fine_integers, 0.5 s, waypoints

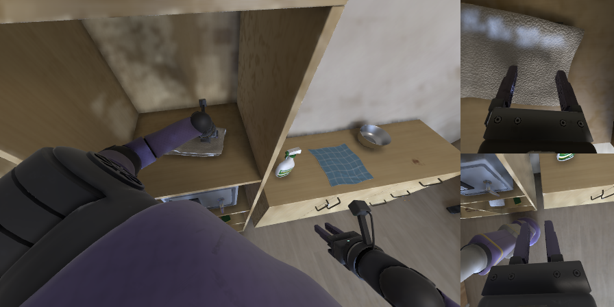R 273 -123 1300, 44 44 -79, 71 -71 0, 20. L 362 351 1283, 40 31 -87, 56 -83 -4, 54. Head 35 55. Camera 74 42 1749, 47 33 -82, 57 -82 0
27297,-12277,129983,-25426,-10573,-8813,2009,36229,35069,128294,-27457,-8305,-7176,5387,6092,9598

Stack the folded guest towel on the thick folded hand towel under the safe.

27315,-12307,129978,-25419,-10561,-8811,2009,35598,35842,124903,-27844,-8523,-6869,5387,6098,9598
